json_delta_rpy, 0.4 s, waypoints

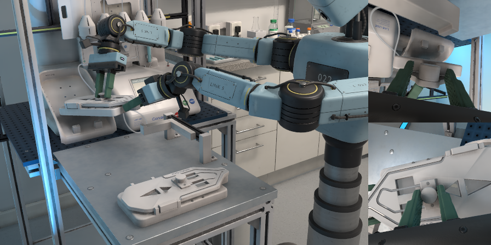R 582 -416 152, 35 34 -87, 48 -86 -14, 26. L 530 -311 136, 44 -74 -50, 88 45 11, 52. Camera 980 737 511, -47 -81 -36, -86 51 -3

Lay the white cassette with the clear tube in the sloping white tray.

{"right": {"position": {"x": 0.7, "y": -1.7, "z": -1.6}, "rotation": {"roll": 0.7, "pitch": -1.6, "yaw": -2.9}, "grip": 0.00}, "left": {"position": {"x": -4.0, "y": 6.4, "z": 8.0}, "rotation": {"roll": 0.1, "pitch": -0.2, "yaw": -0.1}}}
